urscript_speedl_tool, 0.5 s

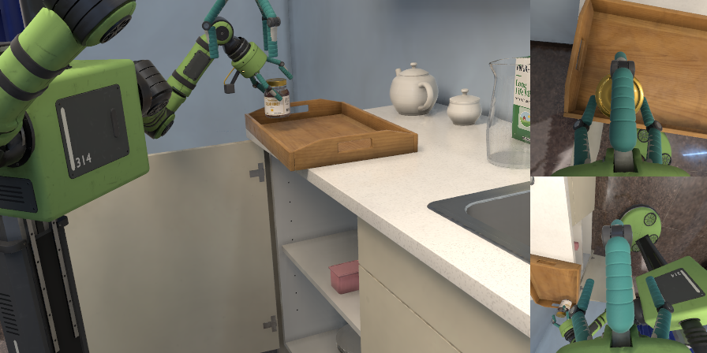R -28 97 901, 0 100 0, -44 0 -90, 102. L 17 264 1558, 62 75 25, 67 -33 -66, 79. Camera 775, -2 31 95, 100 8 0

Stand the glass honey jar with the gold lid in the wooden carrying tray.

speedl(in_tool([0.000, 0.000, 0.000, 0.00, 0.00, 0.00]), a=5) # right
rq_move(0) # right
speedl(in_tool([-0.032, -0.011, 0.063, -0.02, -0.01, 0.01]), a=5) # left
rq_move(110) # left
